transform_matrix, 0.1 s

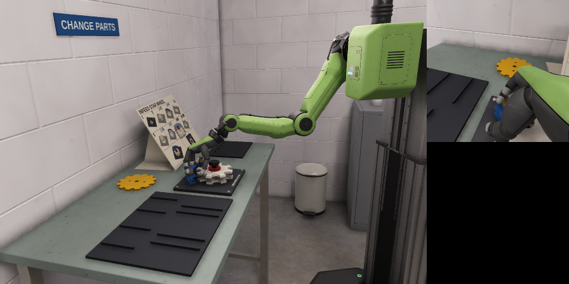R 692 -28 70, 21 48 -85, 92 -38 1, 24, tips 15 19 124, 14 74 125, 7 44 74, -10 40 66. Base. Camera 717 1096 512, -8 -95 -29, -99 10 -5
matrix: 0.319 0.925 0.208 0.692 0.789 -0.381 0.482 -0.028 0.525 0.010 -0.851 0.070; gripper: 0.024; thumb: 0.015 0.019 0.124; index: 0.014 0.074 0.125; middle: 0.007 0.044 0.074; ring: -0.010 0.040 0.066
base: 0.000 0.000 0.000

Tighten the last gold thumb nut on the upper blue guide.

matrix: 0.264 0.955 0.139 0.697 0.859 -0.298 0.416 -0.030 0.438 0.009 -0.899 0.067; gripper: 0.031; thumb: 0.015 0.020 0.124; index: 0.011 0.088 0.124
